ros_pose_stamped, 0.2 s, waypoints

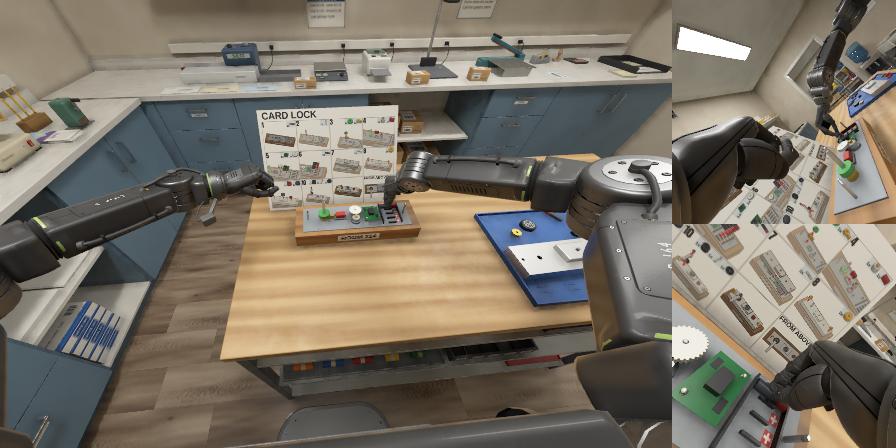R 636 -210 72, 1 0 -100, 100 1 1, 0, tips 12 36 104, 20 41 105, 5 42 104, -8 35 50, -18 34 45. L 596 107 171, 29 -62 -73, -24 69 -68, 0, tips 29 -54 85, 17 -35 54, 4 -34 54, -8 -32 49, -19 -32 46. Base. Head -5 48. Camera 132 -6 550, 67 -6 -74, -9 -100 0
right_pose: {position: {x: 0.6363, y: -0.2096, z: 0.0717}, orientation: {x: 0.704, y: 0.710, z: 0.001, w: 0.003}}
right_gripper: {position: 0.0000}
right_thumb: {thumb_x: 0.0125, thumb_y: 0.0361, thumb_z: 0.1044}
right_index: {index_x: 0.0204, index_y: 0.0410, index_z: 0.1052}
right_middle: {middle_x: 0.0053, middle_y: 0.0418, middle_z: 0.1038}
right_ring: {ring_x: -0.0080, ring_y: 0.0353, ring_z: 0.0495}
right_little: {little_x: -0.0180, little_y: 0.0341, little_z: 0.0445}
left_pose: {position: {x: 0.5959, y: 0.1070, z: 0.1707}, orientation: {x: -0.169, y: 0.915, z: -0.355, w: 0.094}}
left_gripper: {position: 0.0000}
left_thumb: {thumb_x: 0.0294, thumb_y: -0.0545, thumb_z: 0.0855}
left_index: {index_x: 0.0169, index_y: -0.0347, index_z: 0.0536}
left_middle: {middle_x: 0.0044, middle_y: -0.0340, middle_z: 0.0537}
left_ring: {ring_x: -0.0082, ring_y: -0.0318, ring_z: 0.0492}
left_little: {little_x: -0.0187, little_y: -0.0317, little_z: 0.0460}
base: {forward: 0.0000, left: 0.0000, turn_left: 0.000}
head: {pan: -0.086, tilt: 0.838}

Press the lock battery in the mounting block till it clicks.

right_pose: {position: {x: 0.6370, y: -0.2085, z: 0.0856}, orientation: {x: 0.704, y: 0.710, z: 0.000, w: 0.001}}
right_thumb: {thumb_x: 0.0133, thumb_y: 0.0425, thumb_z: 0.1019}
right_index: {index_x: 0.0180, index_y: 0.0366, index_z: 0.1037}
right_middle: {middle_x: 0.0052, middle_y: 0.0398, middle_z: 0.1033}
right_ring: {ring_x: -0.0081, ring_y: 0.0355, ring_z: 0.0496}
right_little: {little_x: -0.0176, little_y: 0.0338, little_z: 0.0443}
left_pose: {position: {x: 0.5967, y: 0.1068, z: 0.1705}, orientation: {x: -0.169, y: 0.915, z: -0.355, w: 0.094}}
left_thumb: {thumb_x: 0.0290, thumb_y: -0.0552, thumb_z: 0.0854}
left_index: {index_x: 0.0169, index_y: -0.0347, index_z: 0.0534}
left_middle: {middle_x: 0.0044, middle_y: -0.0340, middle_z: 0.0536}
left_ring: {ring_x: -0.0084, ring_y: -0.0320, ring_z: 0.0497}
left_little: {little_x: -0.0183, little_y: -0.0312, little_z: 0.0459}
base: {forward: 0.0001, left: 0.0001, turn_left: 0.000}
